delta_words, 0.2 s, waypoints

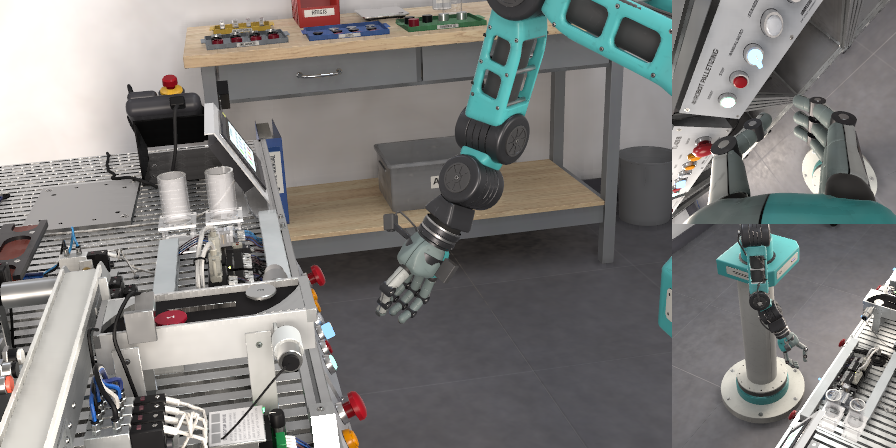R 42 596 1179, -56 83 -5, 53 40 75, 22, tips 0 -21 121, 19 16 123, 0 16 123, -19 16 123. Camera 1345, -2 36 93, 100 7 0

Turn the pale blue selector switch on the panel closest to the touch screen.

R left 18 down 7 away 1 ccw 5 tipleft 8 close 2t500502500i500499500m500499500r500499500
